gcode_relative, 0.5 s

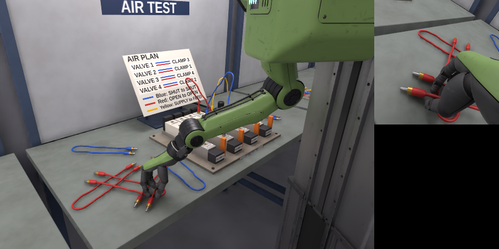R 301 -234 869, 9 22 -97, 89 -45 -2, 0, tips 20 34 124, 21 62 125, 6 33 91, -11 44 113. Base. Camera 303 397 1361, -15 -91 -39, -99 16 0

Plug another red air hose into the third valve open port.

G91 G1 X0.0 Y-0.1 Z0.4
M100 (thumb) -0.2 7.1 0.0
M100 (index) 0.0 -8.1 0.0
